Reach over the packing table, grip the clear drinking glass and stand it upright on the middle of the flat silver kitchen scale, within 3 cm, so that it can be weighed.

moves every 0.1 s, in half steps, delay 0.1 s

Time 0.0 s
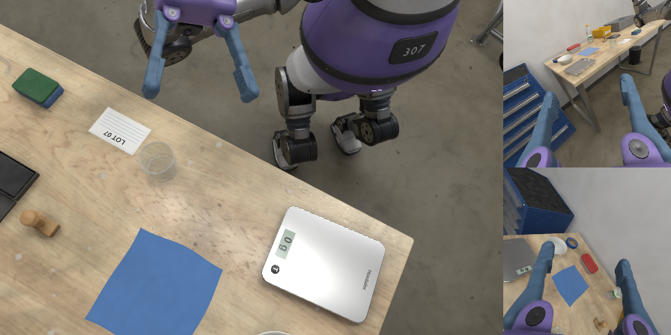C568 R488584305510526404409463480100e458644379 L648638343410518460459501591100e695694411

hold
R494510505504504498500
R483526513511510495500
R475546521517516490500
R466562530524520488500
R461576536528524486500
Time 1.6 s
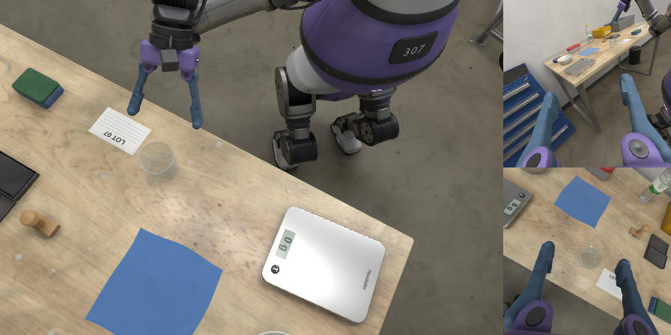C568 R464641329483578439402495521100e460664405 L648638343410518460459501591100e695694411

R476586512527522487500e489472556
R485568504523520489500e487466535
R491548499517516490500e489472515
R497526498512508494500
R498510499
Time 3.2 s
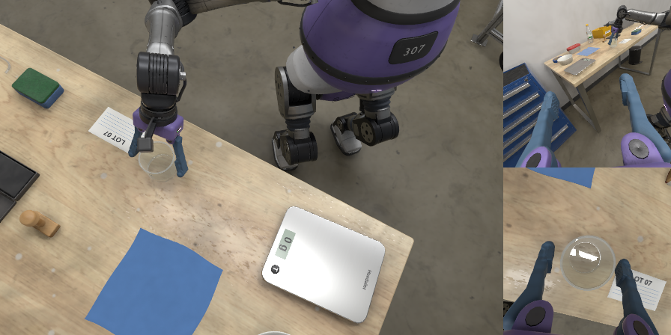C568 R454676323483591461408500539100e458659418 L648638343410518460459501591100e695694411

R498512496
R498504499
hold
hold
R500500500500500500460
R500500500500500500460
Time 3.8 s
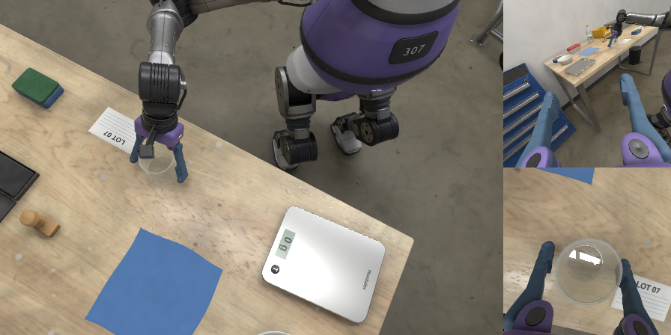C568 R453681322483590460408500539100e458659418 L648638343410518460459501591100e695694411

R500500500500500500460
R500500500500500500460
R500500500500500500490
R500500500500500500490
R500490500500500500490
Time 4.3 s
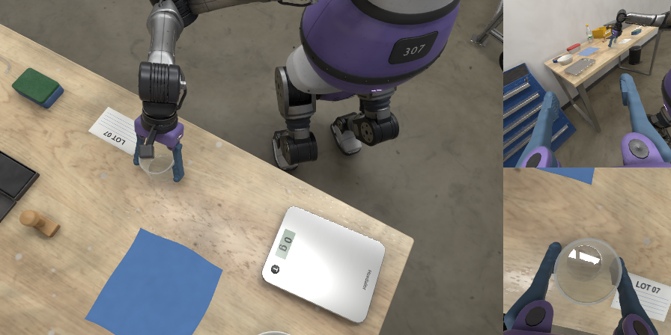C568 R453681322483590460408500539082e458659419 L648638343410518460459501591100e695694411

R501474498
R504454498
R507440498e488476479
R508440496
R511450495
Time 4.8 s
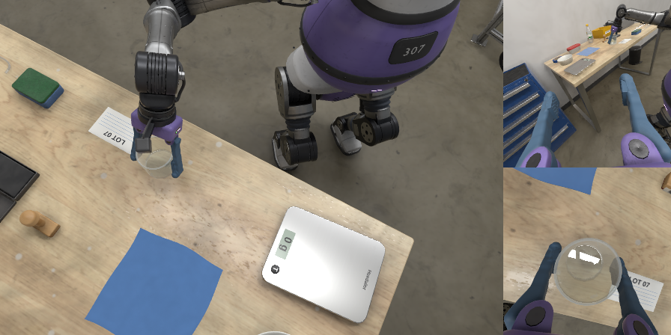C568 R454672321483590460408500539082e456657416 L648638343410518460459501591100e695694411

R508466496
R504486498
hold
hold
R517498490500496500500
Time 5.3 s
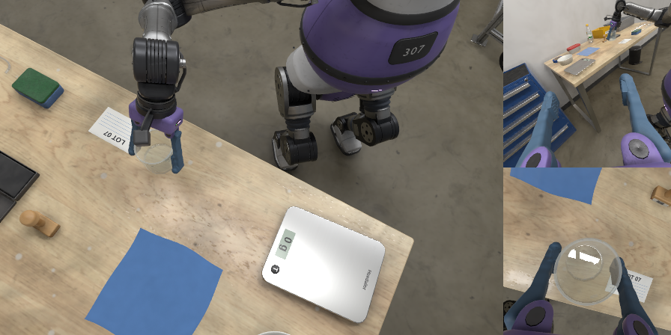C568 R455665320483590460408500539082e455654412 L648638343410518460459501591100e695694411

R538498478500492500500
R559498466500490500500
R574496460500488500500
R586496454500486500500
R593496451500484500500
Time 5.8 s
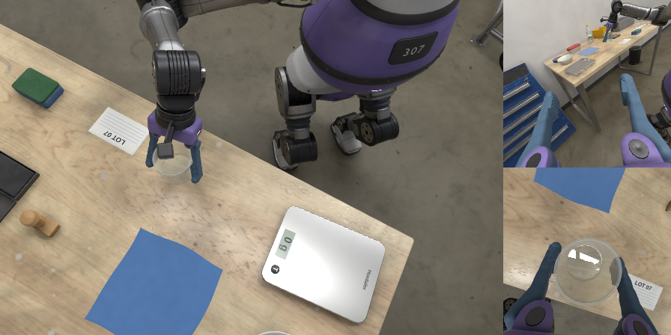C568 R467665313486590459405500533082e454649405 L648638343410518460459501591100e695694411

R594498450498484499500
R594498450500486497500
R594498450500486497500
R593500447498486499500
R592502448500486500500
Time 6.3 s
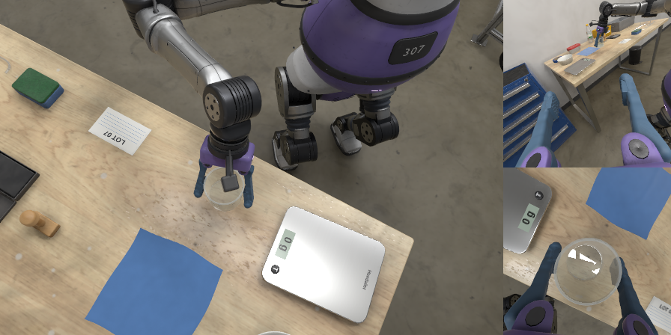C568 R493665299492590458402500519082e454632387 L648638343410518460459501591100e695694411

R594502450500484500500
R597504449498484499500
R594506450498486499500
R592508448500486497500
R592512448500486497500e570440432
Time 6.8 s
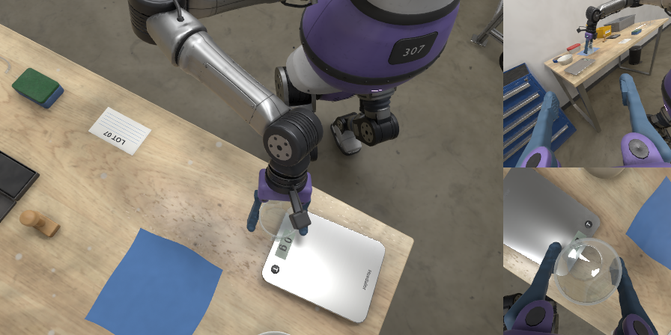C568 R518666285497590457400499506082e465611366 L648638343410518460459501591100e695694411

R584518453498486499500e574442440
R574520460498488499500e569458449
R555526469498492499500e558474461
R539528477498494499500e546482471
R524526488e529494481
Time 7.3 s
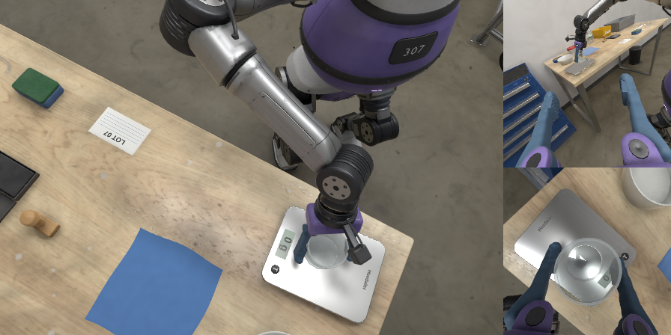C568 R539672273502590457400500495082e484598350 L648638343410518460459501591100e695694411

R512520494
R505514496
R501510498
hold
hold
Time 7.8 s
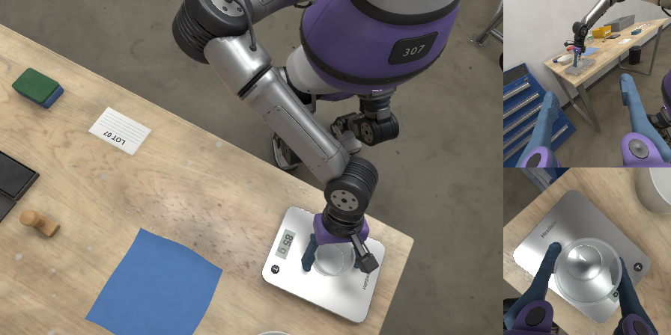C568 R543677271503590457400500494082e488598347 L648638343410518460459501591100e695694411

R500504500500500500518
hold
hold
hold
hold
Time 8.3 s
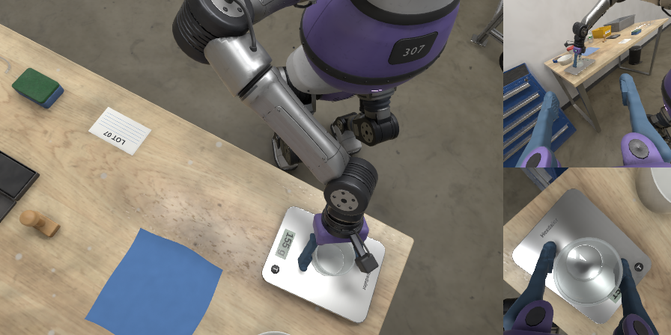C568 R543677271503590457400500494100e488598347 L648638343410518460459501591100e695694411

hold
R499488502
R500470507
R498450516
R498432523
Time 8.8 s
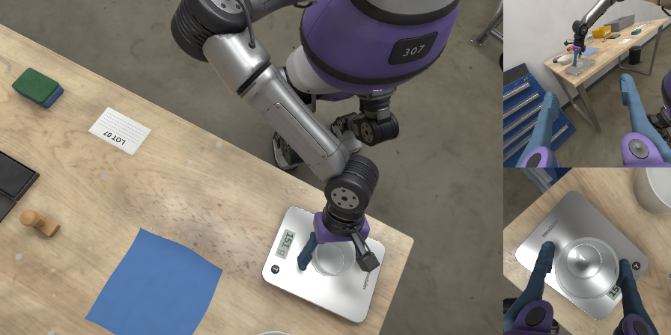C568 R543676271503590457400500494100e487597348 L648638343410518460459501591100e695694411

R498422530
R498420533
R496430532e480484527
R497444528e483492520
R499464519
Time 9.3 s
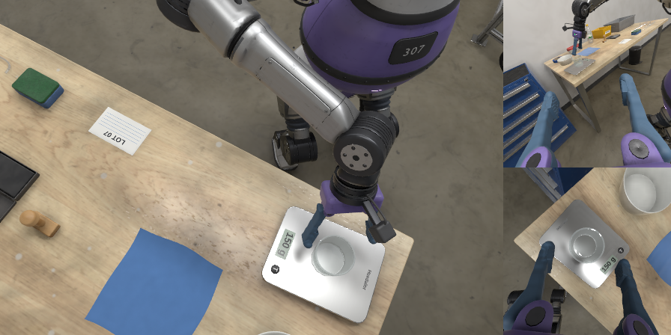C568 R542654279503590457400500494100e482591356 L648638344410518460459501591100e695694411

R500482507
hold
hold
hold
hold
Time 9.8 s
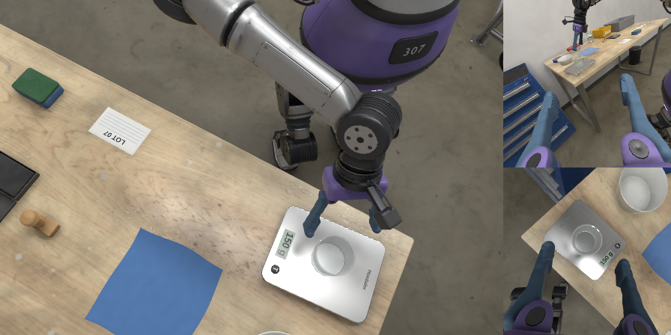C568 R542649282503590457400500494100e481590358 L648638343410518460459501591100e695694411

hold
hold
hold
hold
hold
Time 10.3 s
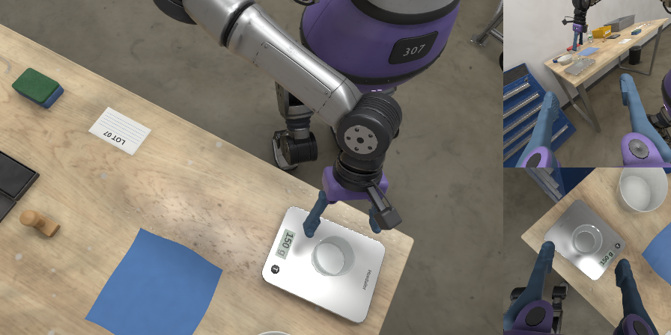C568 R542649282503590457400500494100e481590358 L648638343410518460459501591100e695694411

done
